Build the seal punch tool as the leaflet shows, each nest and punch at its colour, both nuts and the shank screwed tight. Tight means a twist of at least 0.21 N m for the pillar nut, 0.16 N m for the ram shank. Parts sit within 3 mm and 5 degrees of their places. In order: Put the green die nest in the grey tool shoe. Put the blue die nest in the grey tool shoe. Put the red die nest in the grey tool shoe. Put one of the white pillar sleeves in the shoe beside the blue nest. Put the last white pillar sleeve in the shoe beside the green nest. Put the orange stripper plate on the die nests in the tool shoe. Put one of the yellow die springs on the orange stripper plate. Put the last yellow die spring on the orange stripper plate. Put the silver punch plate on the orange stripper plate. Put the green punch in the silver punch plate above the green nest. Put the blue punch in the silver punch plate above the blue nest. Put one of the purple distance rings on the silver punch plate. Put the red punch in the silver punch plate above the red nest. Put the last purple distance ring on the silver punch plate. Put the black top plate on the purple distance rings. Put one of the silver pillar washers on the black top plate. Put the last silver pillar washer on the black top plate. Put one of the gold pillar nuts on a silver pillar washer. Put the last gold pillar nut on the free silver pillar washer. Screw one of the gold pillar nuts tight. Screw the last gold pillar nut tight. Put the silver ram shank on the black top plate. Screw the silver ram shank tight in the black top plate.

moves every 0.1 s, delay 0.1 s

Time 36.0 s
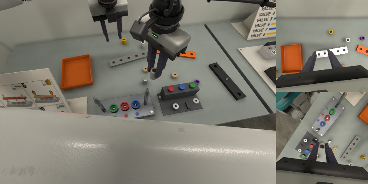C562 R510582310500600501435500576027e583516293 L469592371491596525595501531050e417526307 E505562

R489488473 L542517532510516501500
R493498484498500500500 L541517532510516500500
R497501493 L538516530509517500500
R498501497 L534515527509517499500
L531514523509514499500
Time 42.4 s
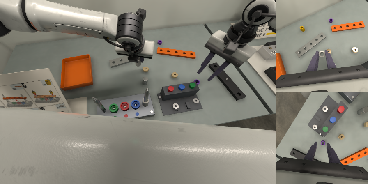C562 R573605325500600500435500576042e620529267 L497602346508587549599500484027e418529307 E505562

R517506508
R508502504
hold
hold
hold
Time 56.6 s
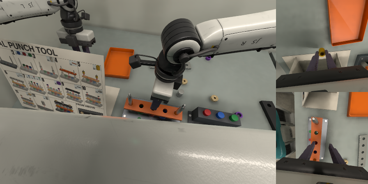C562 R515603296496600501529500596062e592525291 L436609339496597475599500483028e394529297 E505562

R514502544503513506500 L550486496499502500500
R513503543504514506500 L552487496500502499500e531493514
R514504546505515506500 L552488495500502500500e533492512
R516504550505515506500 L551488494500502500500e535493511
R517504552505515506500 L550487491500502499500
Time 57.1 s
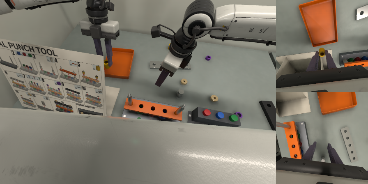C562 R522604322486599508552500585050e600529287 L463600337495597475598500479028e411525305 E505562

R517504552505515506500e502506498 L547484484500502499500
R516504552506514505500e500504500 L541481475500502500500
R517503553506514505500 L533480466500502500500
R517504553506515505500 L522479459500502499500
R517504553507515504500 L512478455500502499500
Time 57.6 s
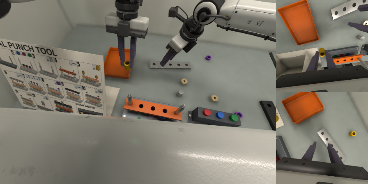C562 R532606351479595521574501568050e601532286 L487591326493597475597501476028e425520308 E505562

R517503553507515504500 L503478452499502499500
R516503552507515504500 L499480451499502500500e489486495
R516503551508515503500 L498481451499502500500e491483494
R515504547508514503500 L497485456498502500500
R514505541507513502500 L498494470
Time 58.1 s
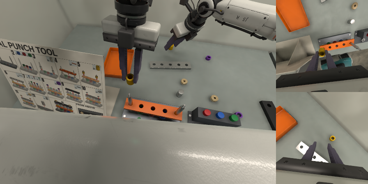C562 R542608379481591538590501544050e594537290 L490579300493597477596500472028e420512305 E505562

R511507533506510501500 L499501484
R506510523504505501500 L500503493
R502510513 L500501498500500500500
R500506505
hold
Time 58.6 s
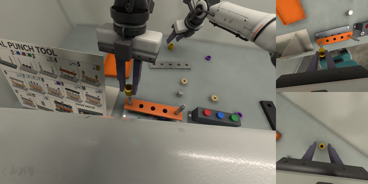C562 R547613395484587547595501531050e585542294 L489578290493597475596500471028e419511304 E505562

hold
hold
hold
R500505501 L499506500
R500511501 L499512500499500501500
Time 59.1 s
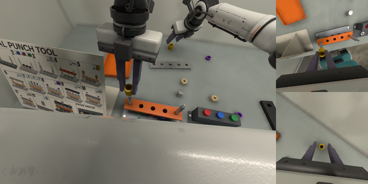C562 R547613395484587547595500531050e584542294 L489578291493597476596500471028e419511304 E505562

R499516500 L500517500
R500517500 L500520500500500500500
R501513500 L500527499
R500509500500500499468 L500534500e500513503
L500535500
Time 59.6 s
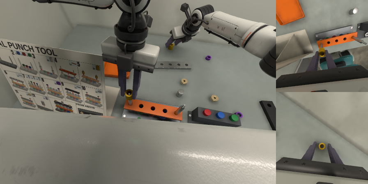C562 R547620395484587547595500531050e582546294 L489588291492596475596500471028e420516306 E505562

R500501500500500500500 L500531500
L500522500
L500513500
L500506500
hold
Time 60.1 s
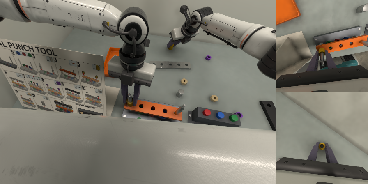C562 R547622395485587547595500531027e582547294 L489603291492596475596500471028e421523307 E505562

hold
R500501500
hold
hold
L500500500
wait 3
R500492500 L500500500500500500515
R500481498
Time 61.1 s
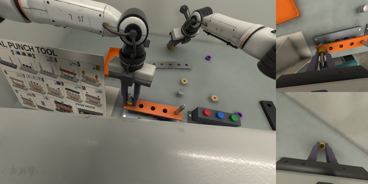C562 R547621395485587547595500531027e582547294 L489603291492597475596500471028e421523307 E505562

R499469491
R498463484500499500500
R497469480500494500500
R497481478499489500500
R496489479499485501500
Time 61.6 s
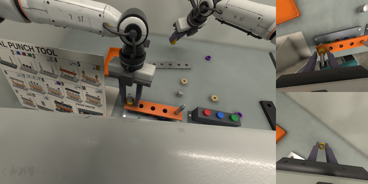C562 R546606388482586547593499537027e592538291 L489603291492597475596500471043e421523307 E505562

R495491479499483501500 L500499500
R494491474500482500500 L500492500
R494491468500482500500 L500483500
R494490465499482500500 L501469503
R494490464499482500500 L502460509
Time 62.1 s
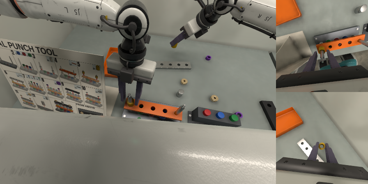C562 R543600373468586539577499564027e603537284 L489598291492597475596500471043e420521307 E505562

R494490464499482501500 L505469524500499500500
R494490464499482501500 L508486538500498500500
R495491464499482500500 L510502546500498500500e514502503
R495491464499482500500 L510513548500497500500
R495490464499482500500 L509519548
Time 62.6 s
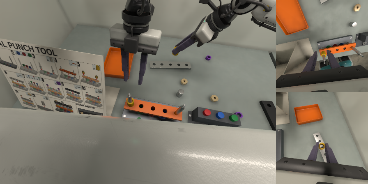C562 R540595353457587526551499586027e613536276 L493588308493596474596500473043e423517307 E505562

R495491464499482500500 L506520548501498500500
R495490464499481500500e508495490 L495519546501497500500
R495490463499481501500 L480516541501496500500
R495490463500482500500 L465511530501496500500
R495491463500482500500 L454505519501496500500
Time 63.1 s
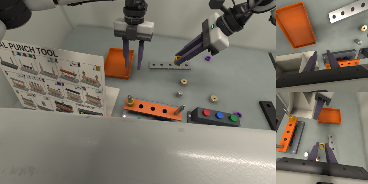C562 R538590333451587510518499598027e618535269 L489598332495596473598500479043e431525309 E505562

R495489464499482500500 L449500510501497500500
R496490464499482500500 L448497505501498500500
R496490464499482500500 L450496502501498501500
R497490464499482500500 L453496501500497501500e465494486
R497490464499482500500e503494497 L464497501
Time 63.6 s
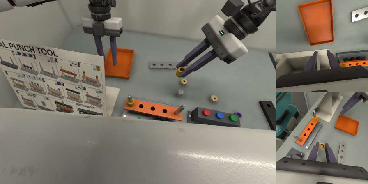C562 R536584313451587493484499599027e621534265 L462597336496597475599500484043e410525304 E505562

R496490464499482500500 L477498500
R497490464499482500500 L489499500
R498490466499482500500
R499492472500483500500
R499495478500483500500 L500500500500499500500
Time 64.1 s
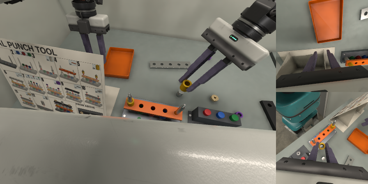C562 R534578294456587476452500588027e622531264 L453595336496597474599500485043e402522301 E505562

R498496478499485500500
R498496476499488500500 L500500500500500500500
R498499479500493500500
R498503485
R499504492
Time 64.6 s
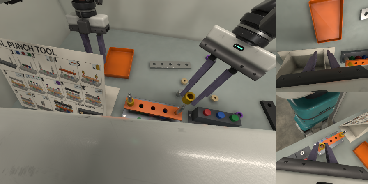C562 R533576282462587468435500576027e621531265 L453595336496597474599500486043e402522301 E505562

R500502497
hold
hold
R500505500499500500500
R500511499
R499517499
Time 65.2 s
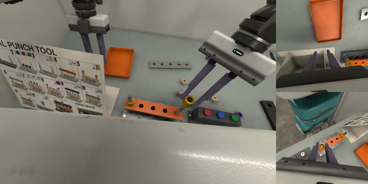C562 R533578281462587467435500576027e622532264 L453595336496597474599500486043e402522301 E505562

R499521500
R500528500e503507496
R501534500
R500535500
R500531500
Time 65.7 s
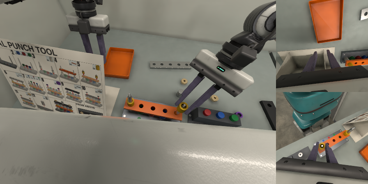C562 R533592281462586467435500576027e622537263 L453595336496597474599500486043e402522301 E505562

R500522500
R500513500
R500506499
hold
hold
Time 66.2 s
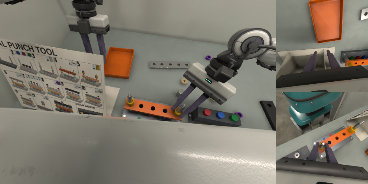C562 R533602281462586467435500576027e622541263 L453595336496597474599500486043e402522301 E505562

R500500500500500500515
hold
hold
hold
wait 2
R501496501
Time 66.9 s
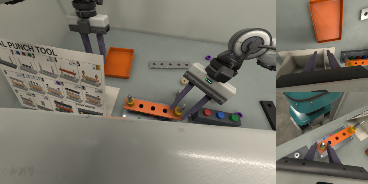C562 R533602281462586467435500576042e622541263 L453595336496597474599500486043e402523301 E505562

R503490504
R508490514501503499500
R515497528502508498500
R521507538502512497529
R525514544503513496500
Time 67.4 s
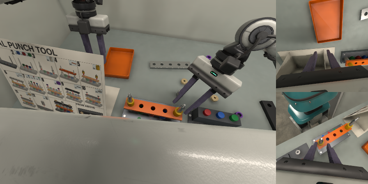C562 R537599287462587470439500579042e623539262 L453595336496597474599500486043e402522301 E505562

R525517547503514495500e499499502
R524517549503515495500e496497507
R520515551503515495500e493501511
R515513552503515495500e487503519
R505510553502514495500
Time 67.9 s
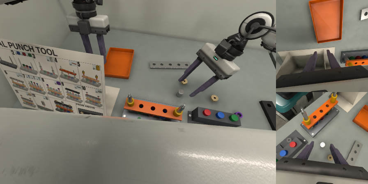C562 R550608313463591485463500593071e621540265 L453596336496597474599500486043e402523301 E505562

R494506555502514494500 L500500500
R486502555502514494500
R483500555503514494500
R483503552502513495500
R483509548502513495500
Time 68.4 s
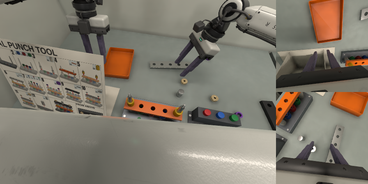C562 R547611342470595495488501599071e606540281 L453596336496597474599500486043e402523301 E505562

R487514537502510496500
R493517519
R498515506
R499508502
R499502501
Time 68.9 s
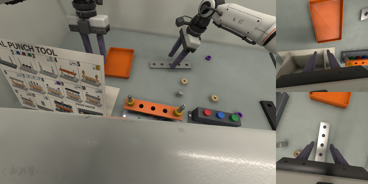C562 R542618358474597500502500600071e592543291 L453596336496597474599500486043e402523301 E505562

hold
hold
hold
R500504500
R500508501
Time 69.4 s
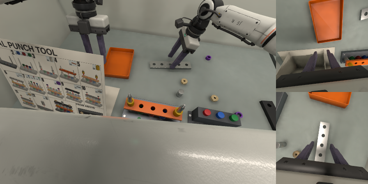C562 R541618358474597501502499600071e592543290 L453596336496597474599500486043e402523301 E505562

R500512501
R499514500
R499512500
R500507500
R500503500
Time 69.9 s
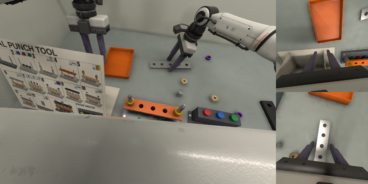C562 R541624358474597501502500600071e590546291 L453596336496597474599500486043e402523301 E505562

hold
R500500500499501500465
hold
R500500500500500500500
hold
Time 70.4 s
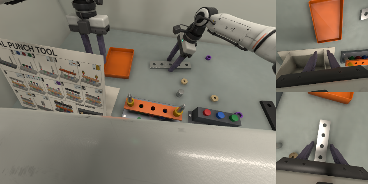C562 R541625358474597500502500600071e590547291 L453596336496597474599500486043e402523301 E505562

hold
hold
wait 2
R500492500
R500482499
R497468494
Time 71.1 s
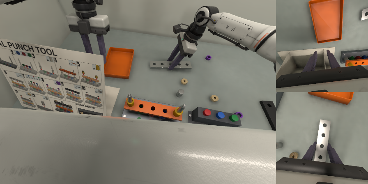C562 R542623358474597500502500600048e590546291 L453596336496597474599500486043e402523301 E505562

R493459487
R489460475500501500500
R485467465500503500500e522482488
R483474460499504500500e521485487
R482478458499503501500e519488487
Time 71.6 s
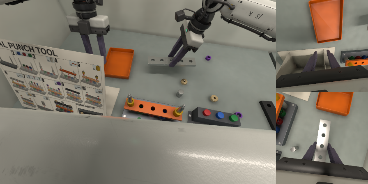C562 R536605346475597503506499600048e599538287 L453596336496597474599500486043e402523301 E505562

R482481456499503501500
R482479457499503500500
R481479457499503500500
R481480457499503500500
R481480456499503501500
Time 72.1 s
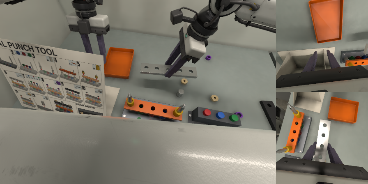C562 R526593322475597504512499599048e607531281 L453595336496597474599500486043e402523301 E505562

R481480457500503501500
R481480457500503500500e498485501
R480480457499503500500e494483504
R481481457499503500500
R483485460499503500500
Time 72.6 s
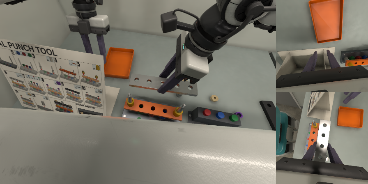C562 R516583298475597505518499598048e607524281 L453596336496597474599500486043e402523301 E505562

R487493471
R492500483499501501500
R496501493
hold
R499499499
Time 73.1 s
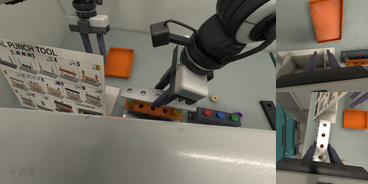C562 R511581287475597506521500598048e603521283 L453596336496597474599500486043e402523301 E505562

hold
hold
hold
R499502501
R498505501
R499507500
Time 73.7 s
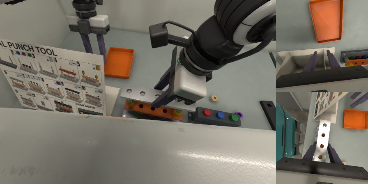C562 R511582287475597505521500598048e603521284 L453596336496597474599500486043e402523301 E505562

R500510500
R500515500
R500521500
R500525500
R500526500
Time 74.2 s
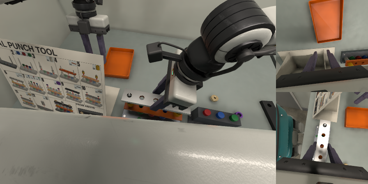C562 R511591287475597505521500598048e603525284 L453596336496597474599500486043e402523301 E505562

R500520500e499508501
R500511500
R500504500
hold
hold
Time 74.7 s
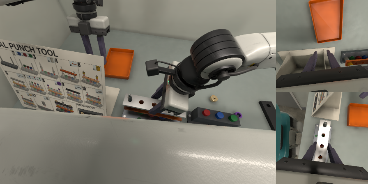C562 R511599287474596505521500598048e603531285 L453597336496597474599500486043e402523301 E505562

R500499500500500500500 L500497500
hold
hold
hold
R500500500500500500514
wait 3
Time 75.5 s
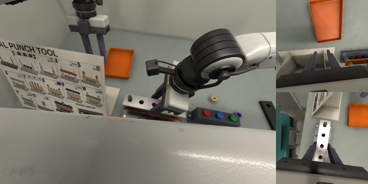C562 R511599287474596505521500598048e603531285 L453596336496597474599500486043e402523301 E505562

hold
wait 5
L501497500
L504489499
R500496500 L513484498501500500500
R501488500500500499500 L530485495503500500500
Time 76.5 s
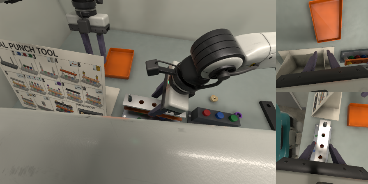C562 R511599287474596505521500598062e603531284 L453594336497597474599500486043e402522301 E505562

R507479501 L544488492505500499500
R518470503500500497500 L550491489506500499500
R528464505499500495500 L549493484507500499500e524490507
R534463506498500494500 L545492476507500499500e517487503
R538464506498500493500 L538490467507500498500e512487501
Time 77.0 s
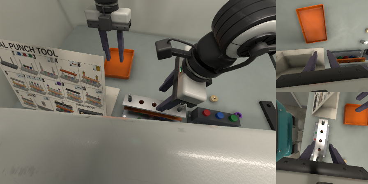C562 R518586288478597505521499598062e607523281 L476587331497599484599501486043e413517304 E505562

R539464507498500492500 L531489461506500498500e508486499
R539465507498500492500 L525488457506500498500
R540465507498500493500 L520487454505500499500
R540466507498500493500 L514488458504500499500
R539466507499500492500 L509491469503500499500
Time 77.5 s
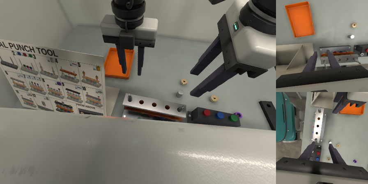C562 R539566292490600502521500598062e616515270 L492581309499600497599500486043e418509304 E505562

R534470507499500493500e504486488 L505495481502500499500
R525478506499500495500e503484489 L502498492
R516487503499500496500e501487492
R507494501
hold
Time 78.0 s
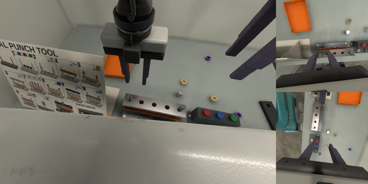C562 R554552295500600500521500598062e618508263 L495579300500600501599500486043e420505303 E505562

hold
R500500501
hold
hold
R500502500 L500501500
R500503501 L500502500
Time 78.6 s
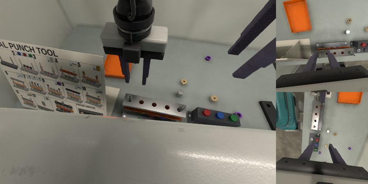C562 R555552295501600500521500598062e618508263 L495579300500600500599500486043e420506303 E505562

L500502500
hold
hold
hold
B493500500
B479500500
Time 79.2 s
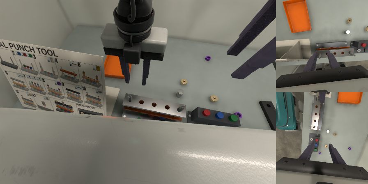C562 R555553295501600500521500598062e618508263 L495579300500600500599500486043e420506303 E505562

B467500500
B465500500
B475500500
B491500501
L501502504 B501500505
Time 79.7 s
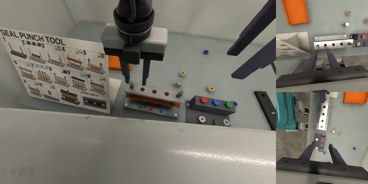C562 R555553295501600501521499598062e618508265 L495579300500600501599500486043e420506304 E505562

B503500512
B501500520
R499496498 L499496498 B500500528
B499500534
B499500541
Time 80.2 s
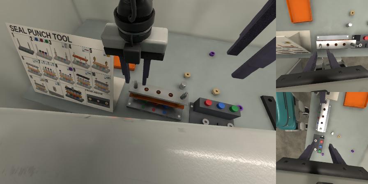C562 R555552295501600500521499598062e618508264 L495579300500600500599500486043e420506303 E505562

B500500547
R499500500 L499500500 B500500553
B500500558
B500500563
B500500568
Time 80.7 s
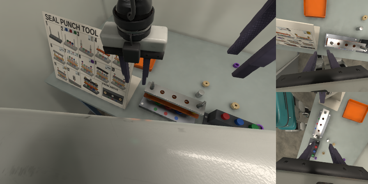C562 R555552295501600500521500598062e618508264 L495579300500600500599500486043e420506303 E505562

B500500572
B500500575
B500500578
B500500580
B500500582
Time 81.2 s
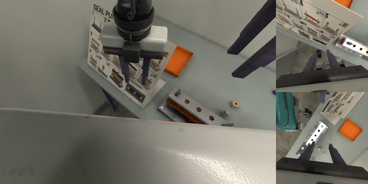C562 R555552295501600500521500598062e618508264 L495579300500600500599500486043e420506303 E505562

B500500583
B500500583
B500500582
B500500581
B500500579
